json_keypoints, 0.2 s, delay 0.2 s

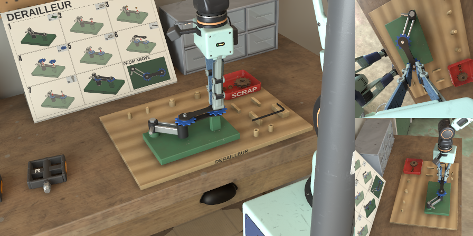R 438 38 994, 0 0 -100, 99 -14 0, 14. Base. Camera -425 452 1555, 79 -29 -53, -40 -91 -9
{"arm": {"points": [438.3, 37.2, 1113.7, 421.2, 40.2, 993.7, 455.3, 35.2, 993.7]}, "base": [0.0, 0.0, 0.000]}

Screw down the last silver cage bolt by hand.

{"arm": {"points": [438.7, 37.4, 1113.6, 426.4, 25.1, 993.7, 450.3, 50.0, 993.6]}, "base": [0.0, -0.1, 0.000]}
